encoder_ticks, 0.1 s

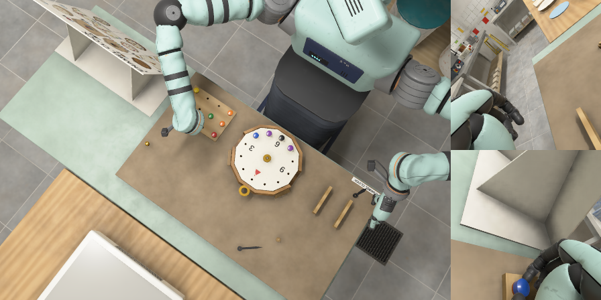R joints 102 66 -103 100 -125 126 -45, 457 -322 19, 0 0 -100, -63 -78 0, 8, tips 14 23 91, 15 51 92, 5 36 62. L joints 130 108 -114 141 -138 85 -124, 421 332 142, 0 0 -100, -94 -33 0, 24, tips 14 -14 90, 13 -65 92, 5 -36 62. Torso joints 194. Base. Camera 753 43 1289, -21 -13 -97, -57 82 1
3203,2802,871,3190,621,3480,1540,8,14,23,91,15,51,92,5,36,62,3523,3281,757,3647,483,3016,640,24,14,-14,90,13,-65,92,5,-36,62,194,0,0,2048

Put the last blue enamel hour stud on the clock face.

3203,2802,871,3190,621,3480,1540,0,15,34,87,16,44,87,5,36,59,3523,3281,757,3647,483,3016,640,25,14,-13,90,13,-65,92,5,-36,62,194,0,0,2048
